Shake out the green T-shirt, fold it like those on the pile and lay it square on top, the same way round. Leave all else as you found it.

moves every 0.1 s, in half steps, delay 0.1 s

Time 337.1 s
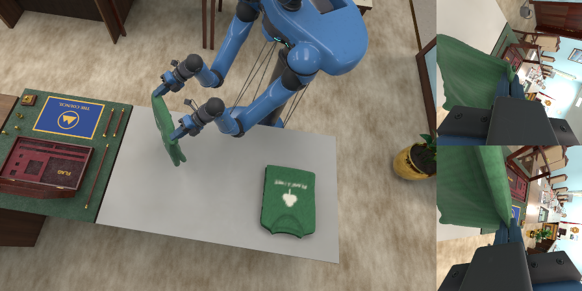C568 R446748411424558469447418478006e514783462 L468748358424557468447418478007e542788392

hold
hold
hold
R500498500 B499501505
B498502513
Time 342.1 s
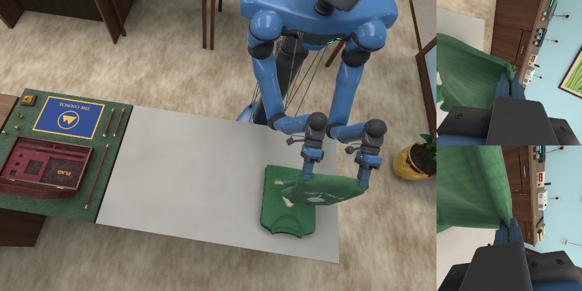C568 R604748314489557419493418443006e593783400 L660748308490557418493418444007e668787390

R476498470497500499500 L477496467498500501500
R477498467496500500500 L476496465496500500500
R477498467 L476496465
R477498467497500502500 L477498467498502501500
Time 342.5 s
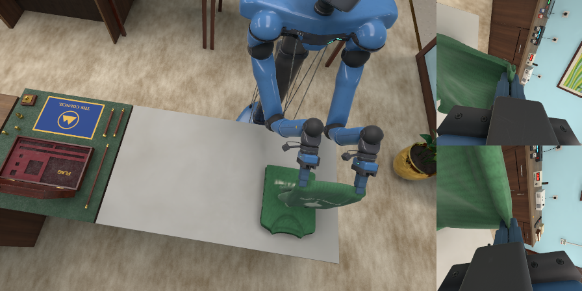C568 R598748306489556418493417445006e588781396 L654748299490555417493417445007e664785388

R477498467 L477496467497502502500
R477498467497500499500 L478496464
R477498467496500500500 L478498464
R478498466 L478498464496500500500
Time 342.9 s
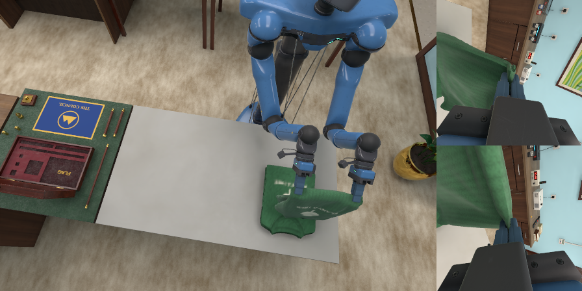C568 R593748298489554416493416447006e585780394 L649748291489554417493416446007e662782385

R478498466498502501500 L480498465
R481498467497502502500 L480498465498502501500
R481498467 L480496465497502502500
R480498465496500500500 L481498463
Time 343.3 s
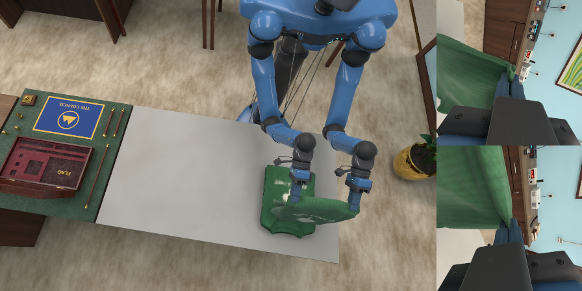C568 R588748290488552415493415448006e582777391 L644747283488552415493415449007e660778383

R478500462 L480502461497500502500
R479502459497500502500 L479502459496500500500
R479504459497500502500 L478506457496502500500
R479508459496500500500 L479506455
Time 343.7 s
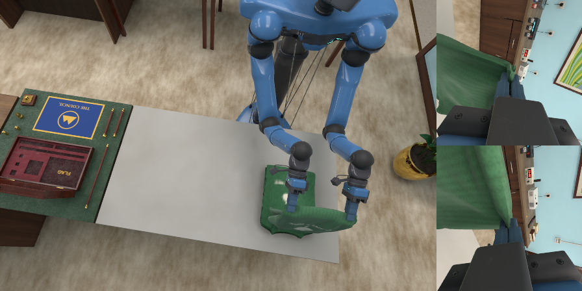C568 R583748281487550414493413450006e579774388 L639749273487550414492413451007e658774380

R482510460496500500500 L481508458497500502500
R484512463 L484510463497500502500
R486514471497502502500 L488514470496500500500
R491516480 L491516475496500500500
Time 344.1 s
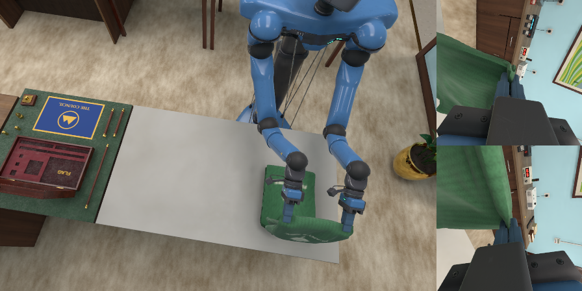C568 R580751273487549414493413452006e577772386 L636751265487549414493413452007e656771378

R495522487 L494520485
R498526492497500499500 L498526492
R500532496 L500532496
R499532498 L501534497498500501500
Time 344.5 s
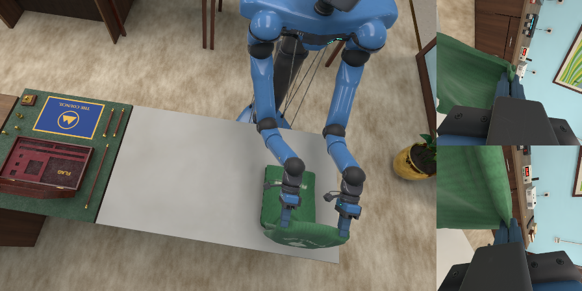C568 R579758270486547413492412453006e576774387 L635757261487547413493412453007e656772379

R500526500 L500530500
R500520500 L500520500
R501510502 L500508500
hold
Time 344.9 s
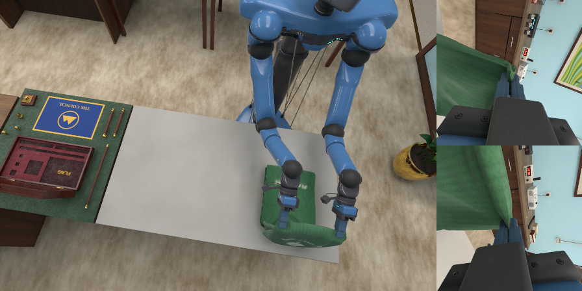C568 R579763270486547413492412454006e576776389 L635762261486547413493412454007e657774380

hold
hold
hold
L501498502
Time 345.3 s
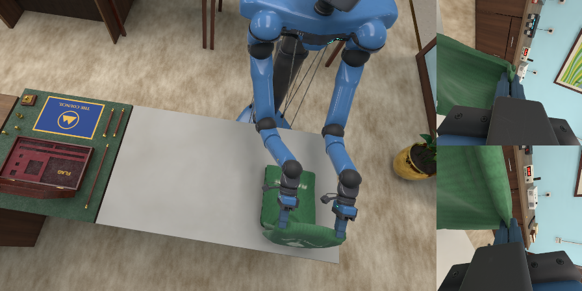C568 R579763270486547413492412454006e576776389 L635762261486547413493412454007e657774380

R500496500
L501498502
hold
L501498502
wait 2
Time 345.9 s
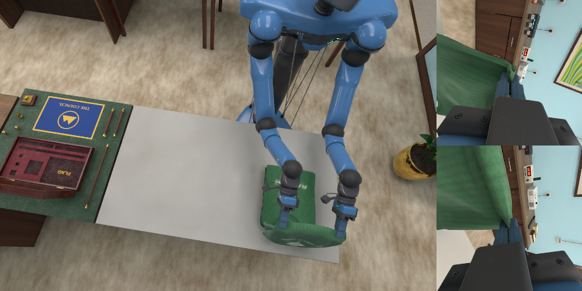C568 R579762270486547413492412454006e576776389 L635762261486547413493412454007e657775380

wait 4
R500502504 L500502504
R500508509501500502500 L502506508
R501514513 L502512512503500501500
R502516515503500501500 L502516515
R504518519 L502518520504500500500
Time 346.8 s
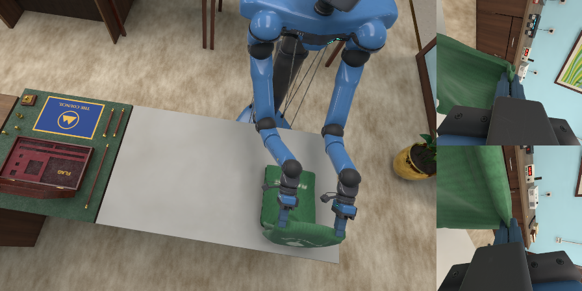C568 R579765272486548413493412453006e576778391 L635765263486548413493412453007e657777382

R503518521504498500500 L503520521
R502520524 L504518523504500500500
R503518526503500501500 L505518525
R506516527504500500500 L505516525503500501500
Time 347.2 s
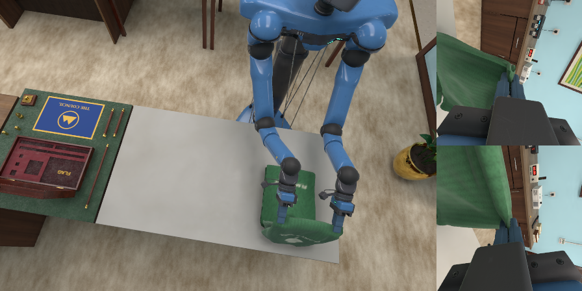C568 R580769276487550415493413450006e576781393 L636769267486551415492414450007e657780384

R506514527504500500500 L506514527504500500500
R503514526504500500500 L504514528504500500500
R503516526 L504516528504500500500
R503516526503500501500 L503516526
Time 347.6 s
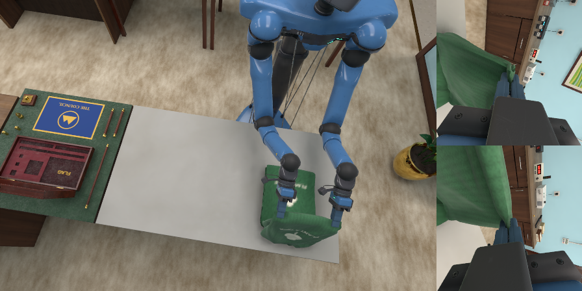C568 R581773282487553416492415447006e576786398 L637773274486553417492416447007e658785389

R504516528504500500500 L505514525503500501500
R504514528504500500500 L503516526504500500500
R505516525504500500500 L505516525504500500500
R505516525504500500500 L505516525504500500500
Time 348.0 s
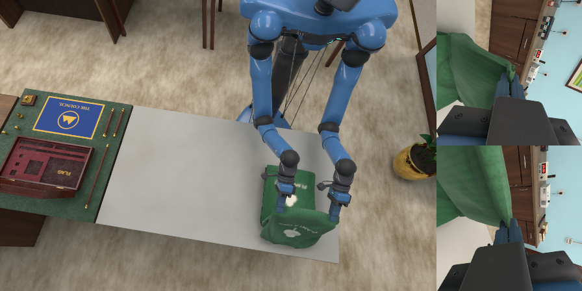C568 R582777288487556418492417445006e576790401 L638777279486556418491417445007e659789393

R505518525504500500500 L505516525
R503518526504500500500 L503518526504500500500
R503516526 L503516526
R503516526504500500500 L503516526504498500500
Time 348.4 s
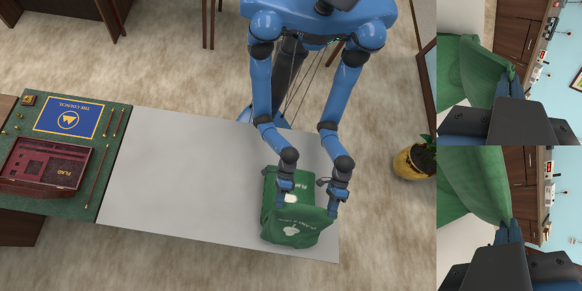C568 R583780293487558420491418443006e576792404 L639780284486558420491418443007e660791396

R505516525 L505516525504498500500
R504516523504498500500 L504516523504500500500
R503514521 L505514520
R502510515503500501500 L504510516502500499500
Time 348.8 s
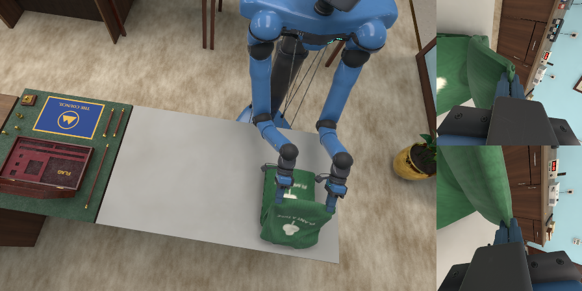C568 R584784298488560421491420441006e576795408 L639784289487560421491420440007e660795400

R501508511 L501508511
R501502506503500501500 L500502504503500501500
R501500502 L501500502
hold
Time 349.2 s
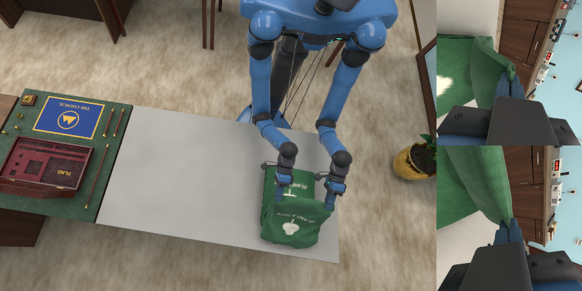C568 R584786301487561422491421439006e576796410 L640786292487562422490421439007e661796401

hold
hold
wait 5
R501500506 L501500506
R502502512 L502502512
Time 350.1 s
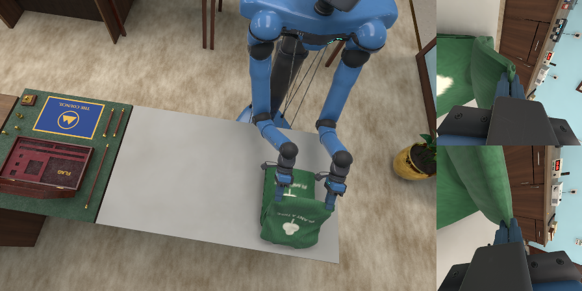C568 R584786301487562422491421439006e576796410 L640786292487562422490421439007e661796401

R504506519 L502504520
R502508524502500499500 L502508524502498499500
R504510528 L504510528
R505512529 L505510529502500499500
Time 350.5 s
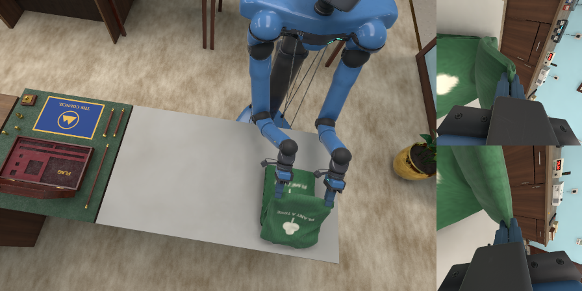C568 R585787305488562422490421439006e576798413 L640787296488562423490422439007e661798404

R505514529503500501500 L505514529
R504514528 L505514529
R504514528502500499500 L504514528503500501500
R504514528502500499500 L504514528
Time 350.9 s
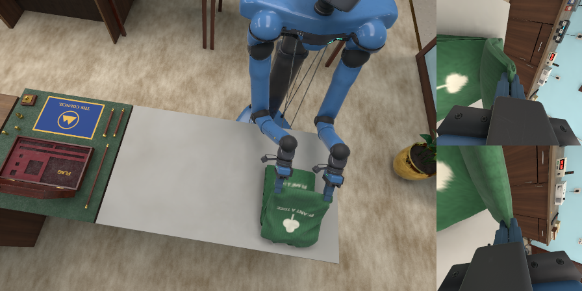C568 R586791312488563423490422438006e576802419 L642791304488563424490423438007e662802411

R504514528 L504514528502498499500
R504516528503500501500 L504516528
R503516526 L505516525502500499500
R505516525 L505516525
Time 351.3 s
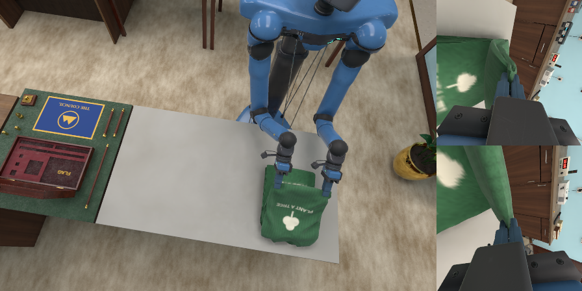C568 R587794318488564424490423437006e575804423 L642794309488564424490423437007e663804415

R505518525 L504518523
R504520523 L502520524
R502518524 L502520524498500501500
R502520524500500500500 L504518523
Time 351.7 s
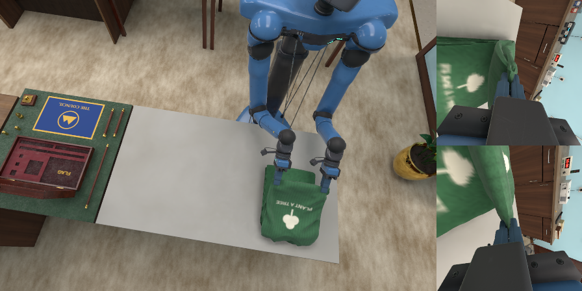C568 R588799324488564424490423437006e574807430 L643799315488564424490423437007e665807423

R503520521 L504520523
R505522520498498501500 L504522523
R506524522 L503524521
R503522521 L503524521
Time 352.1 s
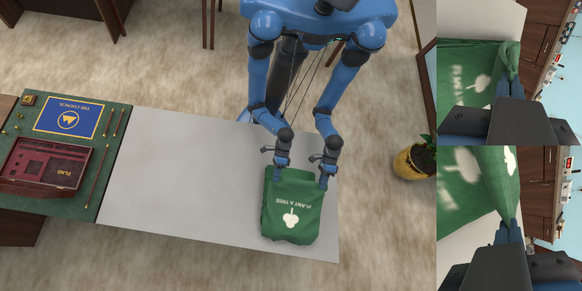C568 R589804328488563423490422438006e572809437 L644804319488563424490423437007e666810430

R502522520500500500500 L504522519
R503520517 L503520517
R502514512 L502516512498500501500
R500510509500500500500 L502510508
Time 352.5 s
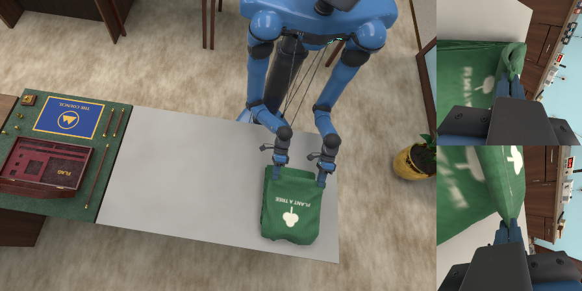C568 R589808332488563423490422438006e571810442 L645808323488563423490422438007e667811436

R500506504
hold
hold
hold
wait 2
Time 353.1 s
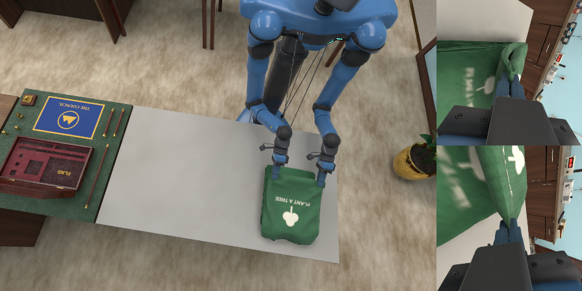C568 R589809332488563423490422438006e571811443 L645809323488563423490422438007e668811437

R500502504 L500502504
R502504508498500501500 L500504509
R502508512 L502508512498498501500
R503512517498500501500 L503512517
R502514520497500502500 L502514520496500500500
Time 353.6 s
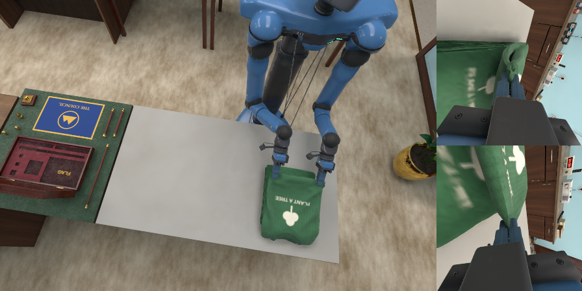C568 R589810334488562422490422439006e570811445 L645810325488562423490422438007e668812439

R502516520 L504516519
R504518519496498500500 L505518520497500502500
R504516519 L504516519497500502500
R502518520497500502500 L504516519
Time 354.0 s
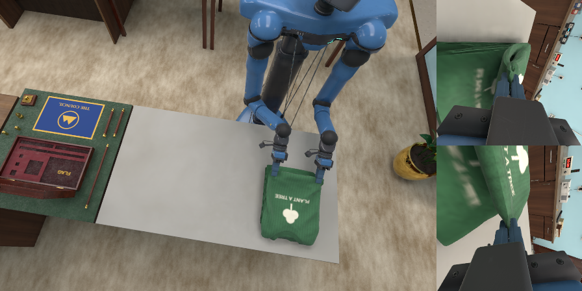C568 R590814338488559420491419441006e567812453 L646814330488560421491420441007e670813448

R504518519497500502500 L504518519496500500500
R503518517496500500500 L504518519
R503518517496500500500 L503518517497498502500
R503518517497500502500 L503518517495498503500
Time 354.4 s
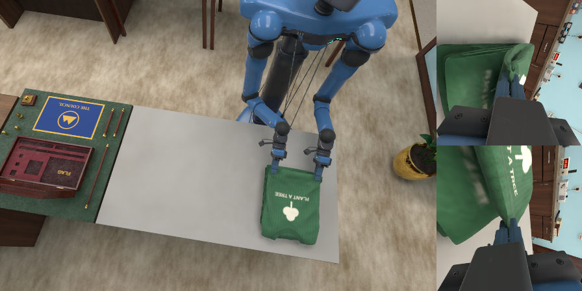C568 R591818342487557419491418444006e565813458 L646818334487558419491418443007e672813455

R503520517497500502500 L503520517494500501500
R503518517494498501500 L503520517494500501500
R503520517494498501500 L503518517494500501500
R503520517494500501500 L503518517494500501500
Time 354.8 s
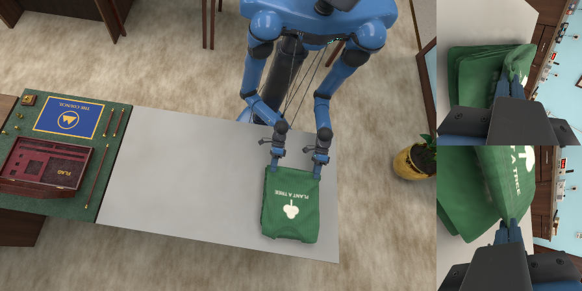C568 R591823346487553416492415447006e562813464 L647823337487554416492416447007e674812462

R502520515494500501500 L502520515496500500500
R502518512494500501500 L501520513496500500500
R502516512 L501516511494500501500
R501512511497500502500 L501512511
